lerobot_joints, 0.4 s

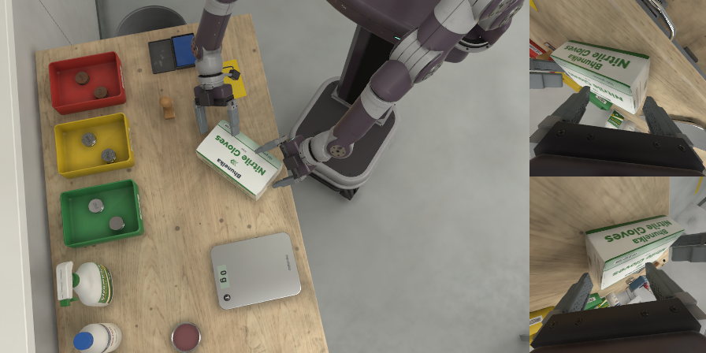R joints 25 41 73 45 95 45 -118, 522 -234 981, 58 51 -64, -28 86 43, 94. L joints -18 42 82 26 120 28 -112, 535 -60 979, 49 -59 -65, 42 81 -42, 94. Torso joints 919. Camera 863 140 2199, -23 -15 -96, -55 84 0
{"right_j1.pos": 25.4, "right_j2.pos": 41.1, "right_j3.pos": 73.0, "right_j4.pos": 44.7, "right_j5.pos": 94.5, "right_j6.pos": 45.0, "right_j7.pos": -118.3, "right_grip.pos": 100, "left_j1.pos": -17.7, "left_j2.pos": 41.8, "left_j3.pos": 82.4, "left_j4.pos": 25.9, "left_j5.pos": 119.8, "left_j6.pos": 28.4, "left_j7.pos": -112.2, "left_grip.pos": 100, "t1.pos": 918.7}

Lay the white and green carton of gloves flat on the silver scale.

{"right_j1.pos": 22.5, "right_j2.pos": 42.2, "right_j3.pos": 74.7, "right_j4.pos": 43.0, "right_j5.pos": 98.6, "right_j6.pos": 44.0, "right_j7.pos": -120.1, "right_grip.pos": 100, "left_j1.pos": -20.6, "left_j2.pos": 45.4, "left_j3.pos": 81.8, "left_j4.pos": 22.4, "left_j5.pos": 123.2, "left_j6.pos": 26.8, "left_j7.pos": -113.0, "left_grip.pos": 100, "t1.pos": 918.7}
